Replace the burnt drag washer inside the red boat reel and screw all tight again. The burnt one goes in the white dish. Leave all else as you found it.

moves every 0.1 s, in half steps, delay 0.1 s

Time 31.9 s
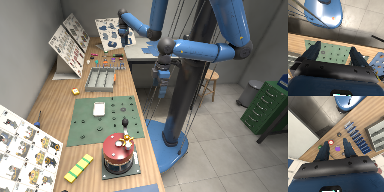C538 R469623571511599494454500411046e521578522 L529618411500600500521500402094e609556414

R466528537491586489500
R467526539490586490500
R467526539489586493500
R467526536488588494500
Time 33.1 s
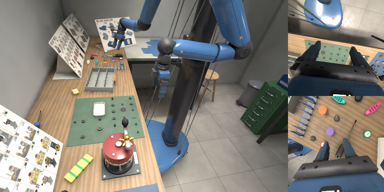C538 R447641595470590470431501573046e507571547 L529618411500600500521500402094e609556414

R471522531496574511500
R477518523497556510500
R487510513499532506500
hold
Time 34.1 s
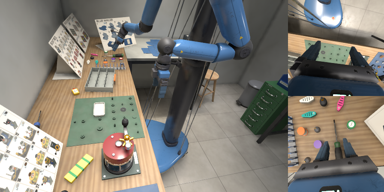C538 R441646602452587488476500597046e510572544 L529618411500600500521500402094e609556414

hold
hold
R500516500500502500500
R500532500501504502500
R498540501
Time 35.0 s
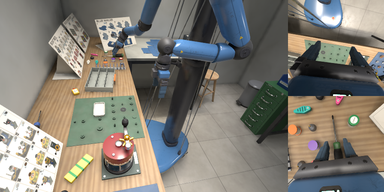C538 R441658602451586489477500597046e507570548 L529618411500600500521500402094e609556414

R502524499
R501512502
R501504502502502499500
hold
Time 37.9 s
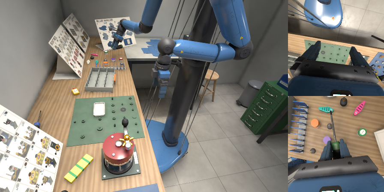C538 R443639588467590473435499576026e509573540 L529618411500600500521500402094e609556414

R509486411508408491500
R510486413509408493500
R511486412512408496500
R510484413512410498500
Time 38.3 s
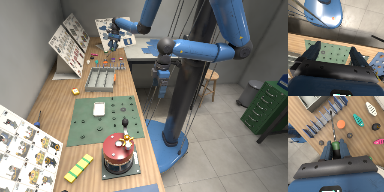C538 R445636572491594466403500525026e507574537 L529618411500600500521500402094e609556414

R510484413512410498500
R508484414511410501500
R508486414511410504500
R511486414509410505500
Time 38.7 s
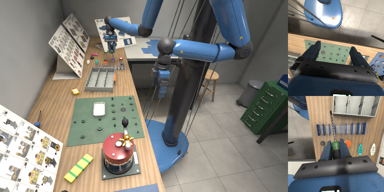C538 R447633552511597477410500457026e509576527 L529618411500600500521500402094e609556414

R511486414508412507500
R510486416507412509500
R510486416504410512500
R510484416502410512500
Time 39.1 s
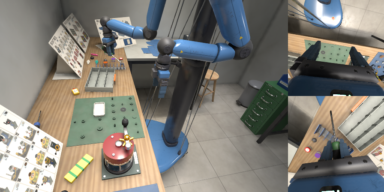C538 R449630531514599495466501406026e519578518 L529618411500600500521500402094e609556414

R510484416502412512500
R508486414499412511500
R508486414496412511500
R509486418494414512500
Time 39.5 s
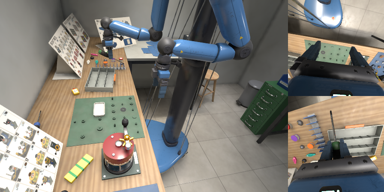C538 R452626512506600503533501406026e527578517 L529618411500600500521500402094e609556414

R509490434495430509500
R504492453494452505500
R501496476494476502500
hold
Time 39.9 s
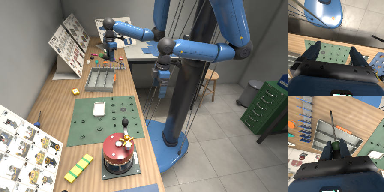C538 R453625502500600501566501425026e530578518 L529618411500600500521500402094e609556414

hold
hold
hold
B500504500
B500510500
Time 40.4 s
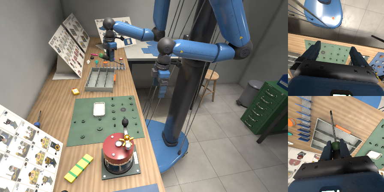C538 R453625502500600500566500425026e531578517 L529618411500600500521500402094e609556413

B500516500
B500522500
B500528500
B500534500
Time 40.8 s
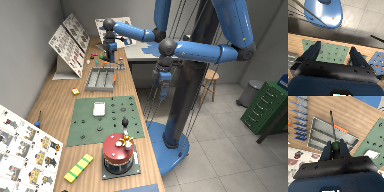C538 R454625496500600500566500425026e532578511 L530618405500600500521500402094e610556407

B500539500
B500544499
B500548499
R500498497 B500551500
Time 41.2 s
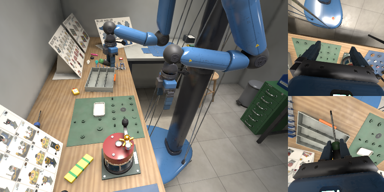C538 R458625477500600500566500425026e537578489 L534618386500600500521500402094e615556385

B500553500
B500555500
B500555500
B500556500
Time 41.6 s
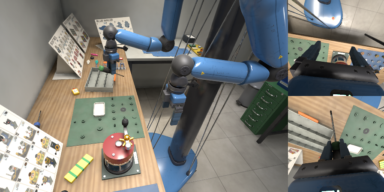C538 R463625456500600500566500425026e540578472 L539618365500600500521500402094e619556368

B500555499
B499554499
B499552500
B500549500
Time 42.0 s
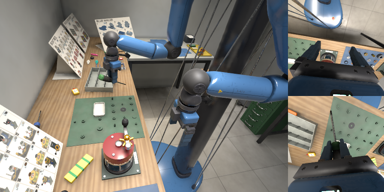C538 R469625430500600500566500425026e547578443 L545618338500600500521500402094e625556338

B500545500
B500540500
B500535500
B500530500
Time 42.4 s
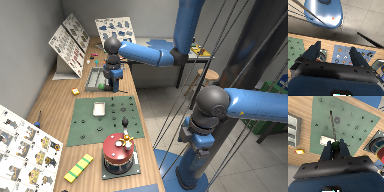C538 R473625410500600500566500425026e551578425 L549618319500600500521500402094e629556321

B500525500
B500518500
B500512500
B500506500
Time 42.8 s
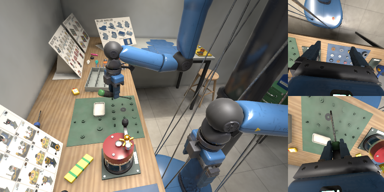C538 R475625401500600500566500425026e552578418 L551618310500600500521500402094e630556313

hold
hold
hold
hold
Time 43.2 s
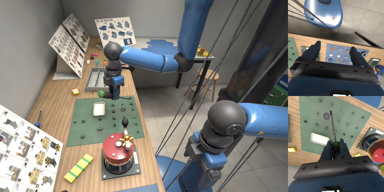C538 R475625400500600500566500425026e553578416 L551618309500600500521500402094e631556312

hold
R499484480490488510500
R497466461479474522500
R499452444465460530500
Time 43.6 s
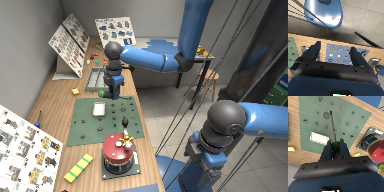C538 R475622397495600495571500429026e556578417 L551618309500600500521500402094e631556312

R498440430453450535500
R497434423447446532500
R495434420443444528500
R494436418439446520500
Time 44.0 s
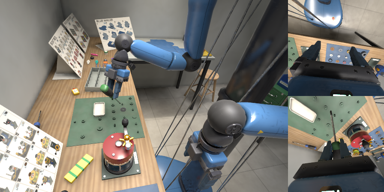C538 R474611384481590462590500456026e562577417 L551618309500600500521500402094e631556312

R495438417442448513500
R503448413451456509500
R511462407460466504500
R521480404476480502500
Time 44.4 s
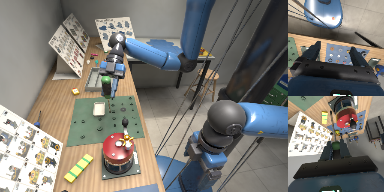C538 R474597363496562421600500496026e554578416 L551618309500600500521500402094e631556312

R527494402490492500500
R531502401
R530504402
R528510406499500498500
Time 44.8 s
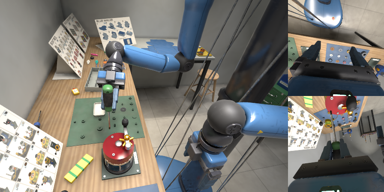C538 R479596344501556417600501502026e553578417 L551618309500600500521500402094e631556312

R524516414
R515524445
R505528478
R502520496
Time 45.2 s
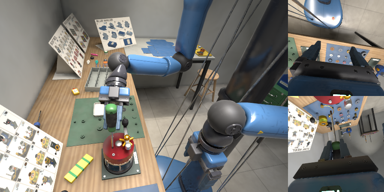C538 R484599327502555417600500502026e551578417 L551618309500600500521500402094e631556312

hold
hold
hold
R501510502500494500500
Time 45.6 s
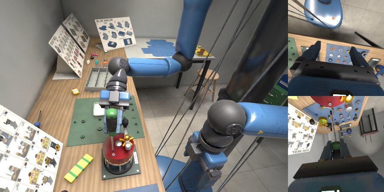C538 R485602327502555417600500502026e551578417 L551618309500600500521500402094e631556312

R501520502500488500500
R501520502500490500500
R501516502
R500514500500498500500
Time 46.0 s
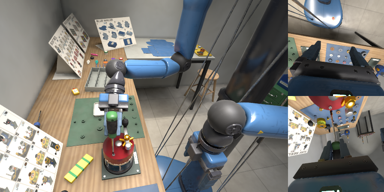C538 R485605327507555417600500508026e550578416 L551618309500600500521500402094e631556312

R500510500
hold
R500504500
hold
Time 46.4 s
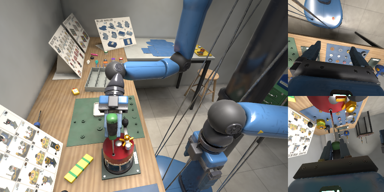C538 R485607327507555417600500509026e549578416 L551618309500600500521500402094e631556312

hold
R500504500500482500500
R502504499500462500500
R502504499502454499500
R502504499501450502500
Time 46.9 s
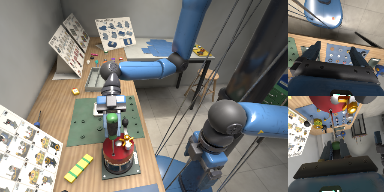C538 R485607327522555419596500527026e540577411 L551618309500600500521500402094e631556312

R503504500501448502500
R503504500501448502500
R503504500500448503500
R501504502500452503500
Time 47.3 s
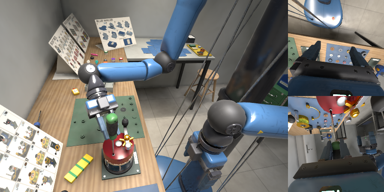C538 R485607327548554431582499557026e528575404 L551618309500600500521500402094e631556312

R500502500501470502500
R500498500501486502500
R500490500
R500478503500502503500
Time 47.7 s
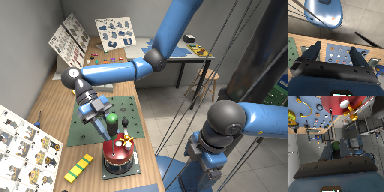C538 R485607327564554445566499575026e518571398 L551618309500600500521500402094e631556312

R497466512498514501500
R496462524500526500500
R493474533500538500500
R491490540499546498500
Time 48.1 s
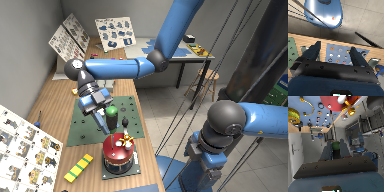C538 R485601330557556439573500568026e522573402 L551618309500600500521500402094e631556312

R491498543499548498500
R491500543500550500500
R491500543498550501500
R490502542498548501500
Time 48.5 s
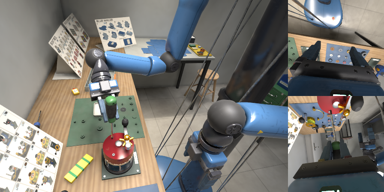C538 R482599339531555423593500537026e539577412 L551618309500600500521500402094e631556312

R492510532500536500500
R495516519500524500500
R496512508
hold
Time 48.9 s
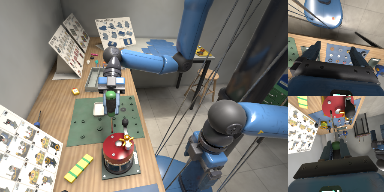C538 R481601346508555417599501510026e552578416 L551618309500600500521500402094e631556312

R500502500
hold
hold
hold
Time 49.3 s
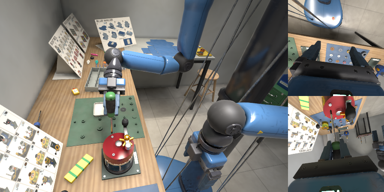C538 R480602346507555417600501509026e553578417 L551618309500600500521500402094e631556312

R500508500499500498500
R499518498496502498500
R499520498
R500516500
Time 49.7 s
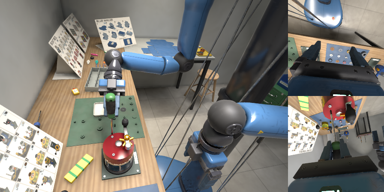C538 R480605346507554416600500508026e553578417 L551618309500600500521500402094e631556312

R501512502
R501510502
hold
hold
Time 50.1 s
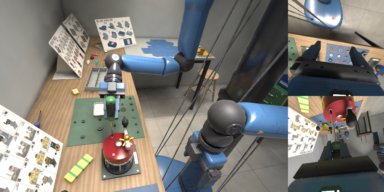C538 R480607347507554416600500508026e554578417 L551618309500600500521500402094e631556312

hold
R502502499500480500500
R502504499500460500500
R502504499499452498500
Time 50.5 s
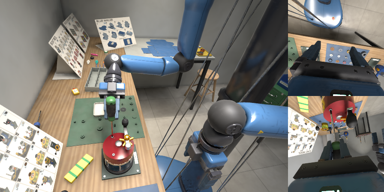C538 R481607346515553417598500518026e547578415 L551618309500600500521500402094e631556312

R502502499500450500500
R502504499501448502500
R503502500501452502500
R501502502501466502500
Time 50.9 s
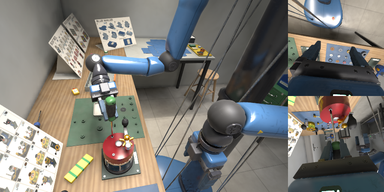C538 R481607347542553426587499549026e533577411 L551618309500600500521500402094e631556312

R500498500501484502500
R500494500501498502500
R500486500498510501500
R500484500498528501500
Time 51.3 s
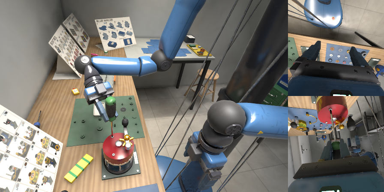C538 R481607346553553434579499562026e527575409 L551618309500600500521500402094e631556312

R500486500500544500500
R500488500500550500500
R500488500500550500500
R499490498500548500500
